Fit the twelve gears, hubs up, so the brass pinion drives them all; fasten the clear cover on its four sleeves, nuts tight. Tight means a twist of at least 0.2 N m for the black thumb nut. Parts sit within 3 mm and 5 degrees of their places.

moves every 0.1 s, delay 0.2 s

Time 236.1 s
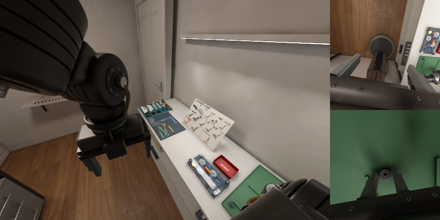C534 R637697296500600500412500453034e577649255 L473568289500600500592500539110e415483262 E477534

R500499500
R500496500
R500492500
R500485500
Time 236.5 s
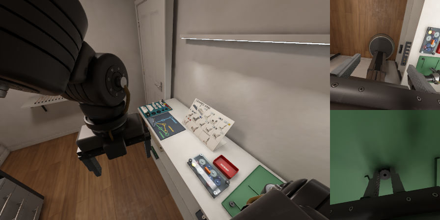C534 R637697296500600500412500453025e577649255 L473568289500600500592500539110e415483262 E477534

R499478500
R496475501500499500500
R491475502500497500500
R482481505500494500500
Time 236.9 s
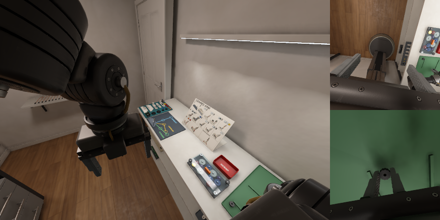C534 R637692296500600500412500453025e580648251 L473568289500600500592500539110e415483262 E477534

R472488508500490500500
R461495511500486501500
R452498513500483501500
R446499515500481500500
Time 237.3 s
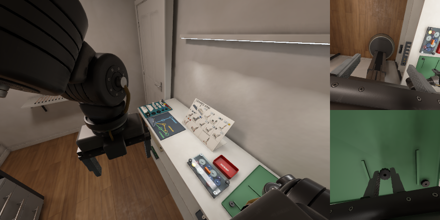C534 R628684299501600500417500444025e581647245 L473568289500600500592500539110e415483262 E477534

R442500515500480500500
R442500516500480501500
R443500516501480501500
R443500517501480501500
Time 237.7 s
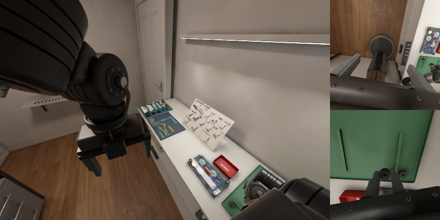C534 R606683305501600499435500424025e576648240 L473568289500600500592500539110e415483262 E477534

R445500516500481501500
R452500514500483501500
R460500511500486501500
R471503508501490501500
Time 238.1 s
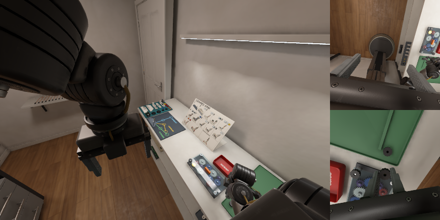C534 R586683310501600500455500411025e573648238 L473568289500600500592500539110e415483262 E477534

R480505506500493501500
R490507503500496500500
R497506502
R500504500
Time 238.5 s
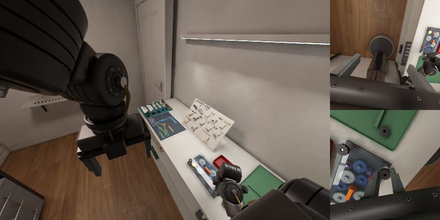C534 R573685314500600500471500404025e571649240 L473568289500600500592500539110e415483262 E477534

hold
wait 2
R499501500
hold
R499502500
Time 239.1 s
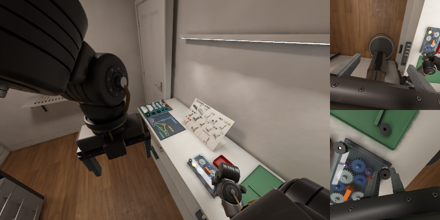C534 R572686314500600500471500404025e570649240 L473568289500600500592500539110e415483262 E477534

hold
R499502500
R500502500
R500504500
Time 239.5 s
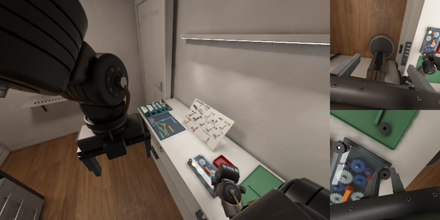C534 R572687314500600500471500404025e570649239 L473568289500600500592500539110e415483262 E477534

R500506500
R500505500
R500503500500501500500
R500502500500507500500
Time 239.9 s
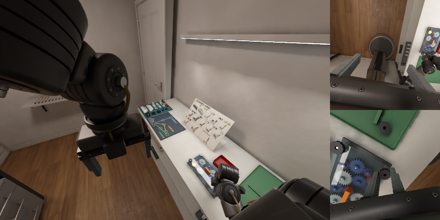C534 R572688314500600500471500404025e569649239 L473568289500600500592500539110e415483262 E477534

R500502500500515500500
R500502500500528500500
R500502500500540500500
R500502500500546500500
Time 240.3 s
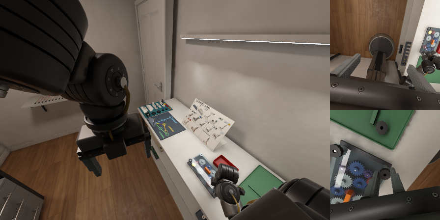C534 R572689314500600500465500406025e570649240 L473568289500600500592500539110e415483263 E477534

R500502500500545500500
R500502500500535500500
R500502500500524500500
R500502499500513500500
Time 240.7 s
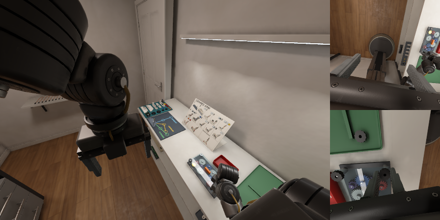C534 R572689314500600500417500444025e573649240 L473568289500600500592500539110e415483263 E477534

hold
hold
hold
R500502500500500500510
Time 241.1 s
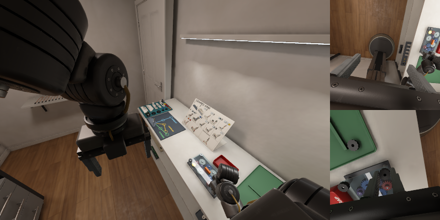C534 R572689314500600500407500463025e574648240 L473568289500600500592500539110e415483262 E477534

R500502500500500500504
R500502500500495500500
R500500500500486501500
R499499500500473501500
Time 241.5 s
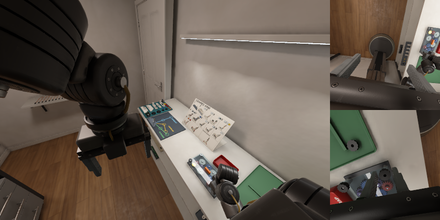C534 R572689314500600500407501463035e574648240 L473568289500600500592500539110e415483262 E477534

R499499500500462500500
R500500500500460499500
R501500500500467500500
R503500497500478500500
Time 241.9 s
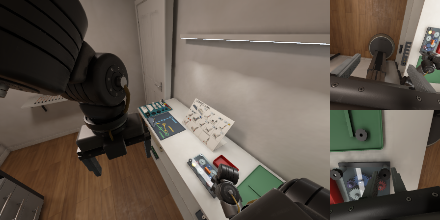C534 R572689314500600500425500434029e572649239 L473568289500600500592500539110e415483262 E477534

R508500492500490500500
R511500492
R508500498
R497500507
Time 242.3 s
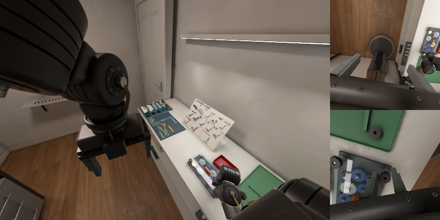C534 R574689312500600500451500413029e570649238 L473568289500600500592500539110e415483262 E477534

R482500514
R478500513
R484500505
R500499495
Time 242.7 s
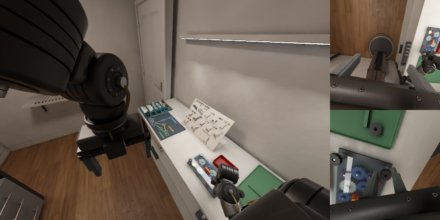C534 R571689315500600500451500413029e570649240 L473568289500600500592500539110e415483263 E477534

R517499486
R523500487
R516500494
R500500505
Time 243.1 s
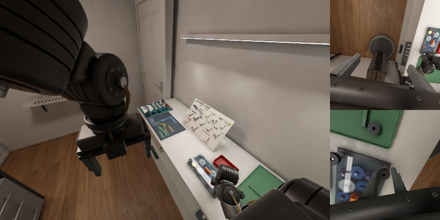C534 R573689313500600500451500413029e570649238 L473568289500600500592500539110e415483262 E477534

R482500514
R477500513
R484500505
R500500495
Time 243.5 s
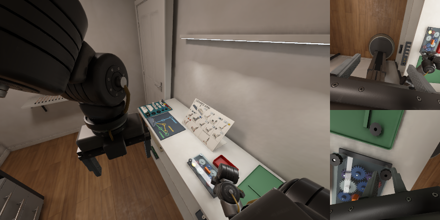C534 R572689315500600500451500413029e570649240 L473568289500600500592500539110e415483263 E477534

R517500486
R523500487
R516500495
R500500505
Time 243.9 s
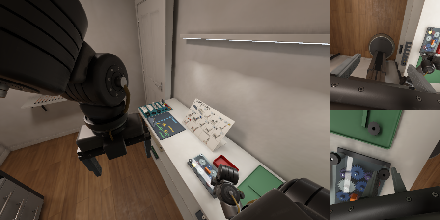C534 R573689313500600500451500413029e570649238 L473568289500600500592500539110e415483262 E477534

R482500514
R477500513
R483500506
R500500495
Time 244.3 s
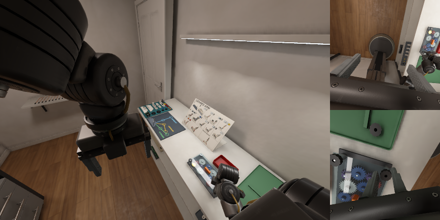C534 R571689315500600500451500413029e570649240 L473568289500600500592500539110e415483263 E477534

R517499486
R523499486
R516500494
R500500505
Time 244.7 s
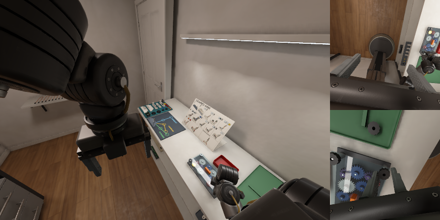C534 R572689314500600500451500413029e571649238 L473568289500600500592500539110e415483262 E477534

R482500515
R477500513
R484500505
R500500495
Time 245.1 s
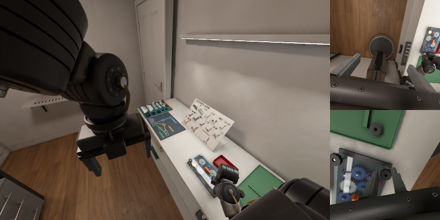C534 R571689315500600500451500413029e570649240 L473568289500600500592500539110e415483263 E477534

R517500486
R523500487
R516500494
R500500505
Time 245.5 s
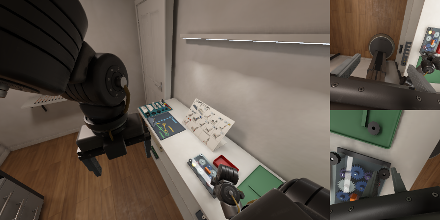C534 R573689313500600500451500413029e571649238 L473568289500600500592500539110e415483262 E477534

R482499514
R477500513
R484500506
R500500495
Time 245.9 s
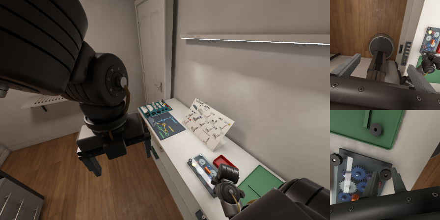C534 R571689315500600500451500413029e570649240 L473568289500600500592500539110e415483263 E477534

R517499486
R523500486
R516500494
R500500505
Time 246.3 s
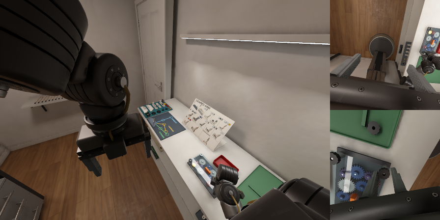C534 R573689313500600500451500413029e571649239 L473568289500600500592500539110e415483262 E477534

R482499514
R477500513
R484500505
R497500497
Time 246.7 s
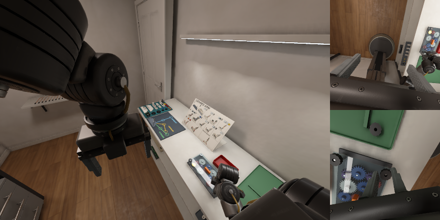C534 R572689315500600500451500413029e570649240 L473568289500600500592500539110e415483263 E477534

R509500493
R512500494
R508500497
hold
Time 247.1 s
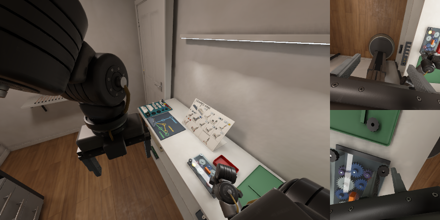C534 R570689315500600500451500413029e571649240 L473568289500600500592500539110e415483262 E477534

hold
hold
R505499495
R510499490
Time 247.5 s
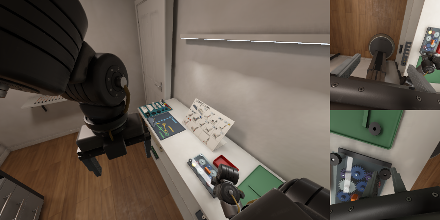C534 R572689314500600500451500413029e571649239 L473568289500600500592500539110e415483262 E477534

R511500494
R504500503
R490500511
R478500515
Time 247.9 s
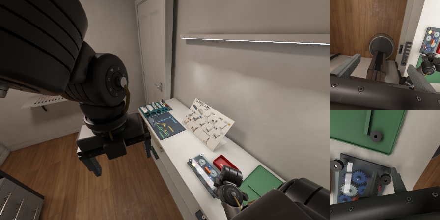C534 R575689312500600500450500413029e570648237 L473568289500600500592500539110e415483262 E477534

R480500510
R490500500
R508500490
R522500485
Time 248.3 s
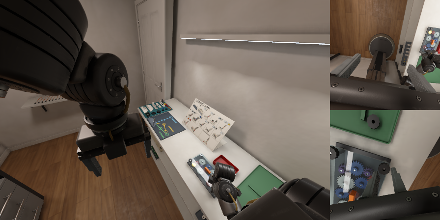C534 R569689316500600500451500413029e571649241 L473568289500600500592500539110e415483262 E477534

R521500490
R509499499
R491499511
R478500515
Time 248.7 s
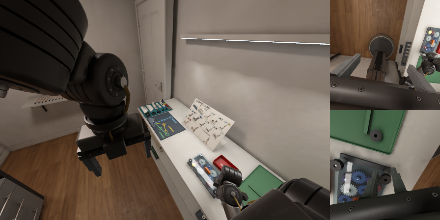C534 R575689312500600500451500413029e570648237 L473568289500600500592500539110e415483262 E477534

R479500510
R491500500
R509500489
R522500484
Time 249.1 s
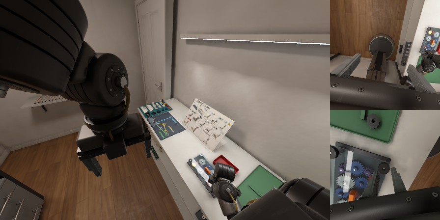C534 R569689316500600500451500413029e571649241 L473568289500600500592500539110e415483262 E477534

R521500490
R509500500
R491500510
R478500515
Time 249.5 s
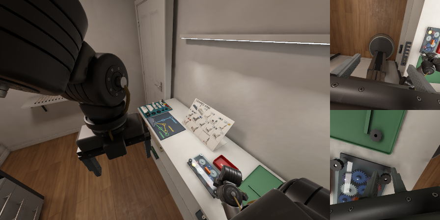C534 R575689313500600500451500413029e570648238 L473568289500600500592500539110e415483263 E477534

R480500510
R491500500
R509500489
R522499484
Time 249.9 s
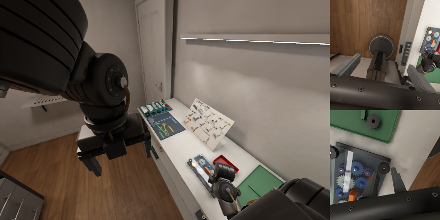C534 R569689316500600500451500413029e571649241 L473568289500600500592500539110e415483262 E477534

R521499490
R509500500
R491500511
R477500515
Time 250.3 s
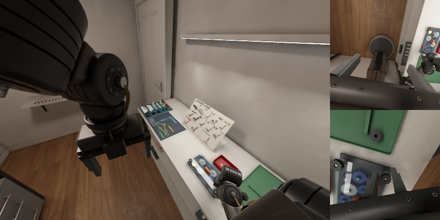C534 R575689312500600500451500413029e570648237 L473568289500600500592500539110e415483262 E477534

R479500510
R491500500
R509500489
R522500484
